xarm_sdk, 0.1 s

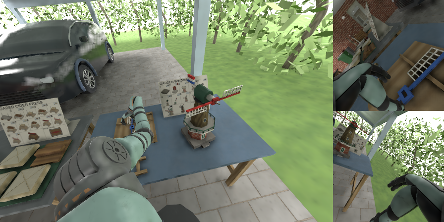R 331 -438 241, 21 35 -91, 87 35 34, 75, tips 13 -4 105, 18 83 105, 4 83 105. L 256 717 83, 0 0 -100, 87 -50 0, 57, tips 12 -4 105, 17 -74 105, 3 -74 105. Base. Head 48 36. Camera 111 65 667, 47 60 -65, 74 -67 -9
right.set_servo_cartesian([330.8, -437.8, 241.4, 159.7, -13.5, 117.0])
right.set_gripper_position(789)
right.move_thumb(12.9, -4.3, 104.7)
right.move_index(17.7, 83.3, 105.3)
right.move_middle(3.6, 82.9, 105.1)
left.set_servo_cartesian([256.3, 717.3, 83.2, 179.9, 0.2, 60.0])
left.set_gripper_position(603)
left.move_thumb(12.3, -4.2, 104.7)
left.move_index(17.5, -74.0, 105.4)
left.move_middle(3.3, -74.0, 105.5)
base.move(0.0, 0.0, 0.0)
head.move(48.0, 36.0)

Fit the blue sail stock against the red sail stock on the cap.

right.set_servo_cartesian([330.7, -437.5, 241.5, 159.6, -13.5, 117.0])
right.set_gripper_position(793)
right.move_thumb(12.8, -4.3, 104.7)
right.move_index(17.6, 82.5, 105.2)
right.move_middle(3.6, 83.1, 105.1)
left.set_servo_cartesian([256.4, 717.6, 81.1, 179.9, 0.2, 60.0])
left.set_gripper_position(602)
left.move_thumb(12.3, -4.1, 104.7)
left.move_index(17.4, -74.2, 105.4)
left.move_middle(3.4, -73.4, 105.5)
base.move(-0.1, 0.1, 0.0)
head.move(47.9, 36.0)
